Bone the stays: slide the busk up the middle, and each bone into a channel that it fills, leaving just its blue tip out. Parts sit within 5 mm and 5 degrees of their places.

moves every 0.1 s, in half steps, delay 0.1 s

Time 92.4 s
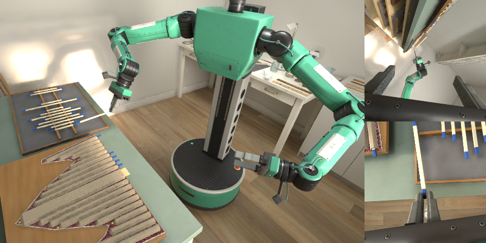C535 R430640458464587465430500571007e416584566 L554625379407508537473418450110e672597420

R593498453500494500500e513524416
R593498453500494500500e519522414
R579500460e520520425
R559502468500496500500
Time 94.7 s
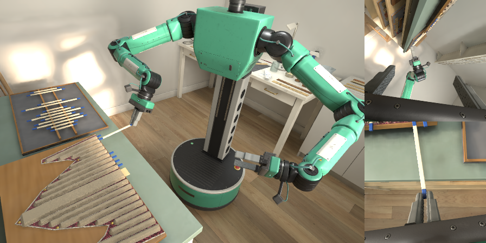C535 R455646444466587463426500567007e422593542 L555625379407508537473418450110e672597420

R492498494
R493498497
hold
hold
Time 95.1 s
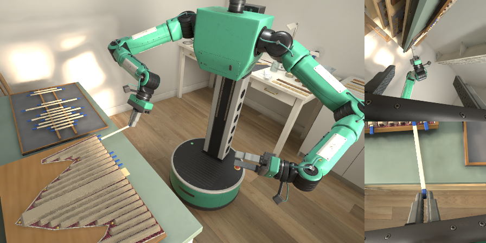C535 R454646442466587463426500567007e422593541 L555625379407508537473418450110e672597420

hold
R484500483
R467500462
R455500450e505490471
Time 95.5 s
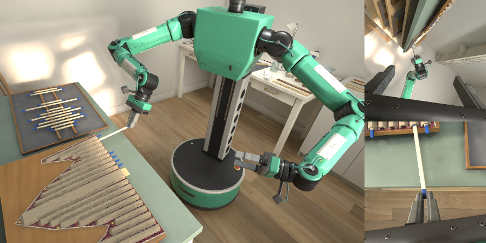C535 R451646439466587463426500568007e422593540 L555625379407508537473418450110e672597420

R450498447e503486470
R447494448
R445494448
R447494444
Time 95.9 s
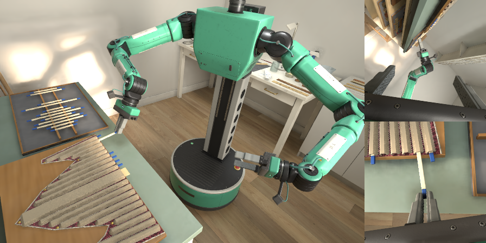C535 R440646427466587464426500568007e423591534 L554625379407508537473418450110e673598420

R446498446
R461500462
R477500478
R490498493
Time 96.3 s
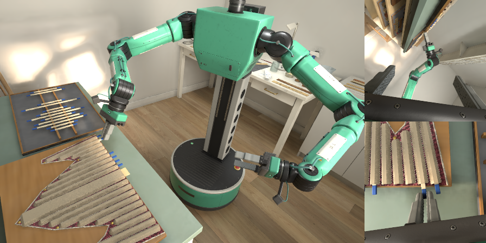C535 R431646417466587463426500567007e425591528 L554625378407508537473418450110e673597420

hold
hold
hold
R499498502500500500515
R499498502500500500508e501494494
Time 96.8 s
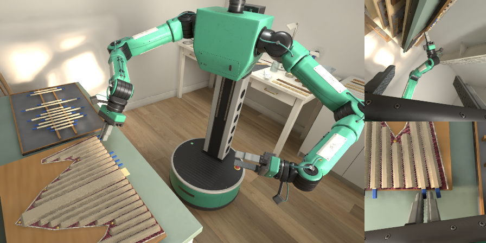C535 R430646416466587463426500567007e426591527 L555625379407508537473418450110e673597420

hold
hold
R503490508
R509470513
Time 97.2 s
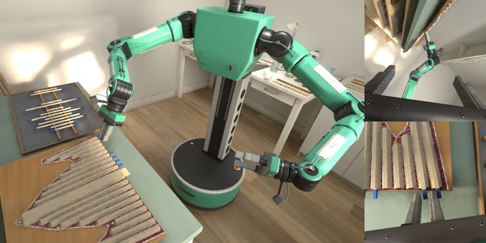C535 R430646416466587463426500567015e426590527 L555625379407508537473418450110e673597420

R495462529
R466470553500502500500
R443482570500504500500e473484567
R432490578500504500500e473482576
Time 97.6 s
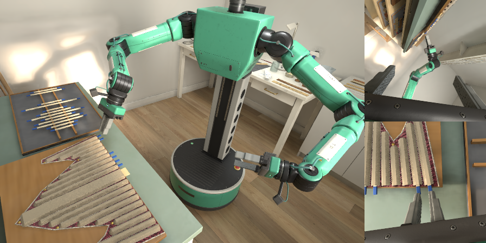C535 R428640422466587463427500568015e422587533 L555625379407508537473418450110e673597420

R428494583500504500500e476484579
R428498583500504500500e480488584
R428500583500504500500e486488582
R428500581500504500500e490486577
